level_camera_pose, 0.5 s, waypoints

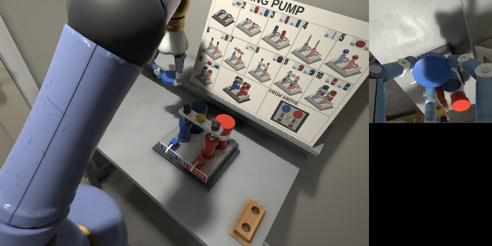R -11 379 550, 0 100 0, 100 0 -6, 53, tips 0 -32 146, 31 18 146, -30 18 146. Base. Camera 589, 6 73 68, 100 -8 0
R497595388500600500600500494053t500500500i500500500m500500500 B500500500

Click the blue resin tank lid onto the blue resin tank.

R517597375500600500600500494038t500515495i479489492m520489493
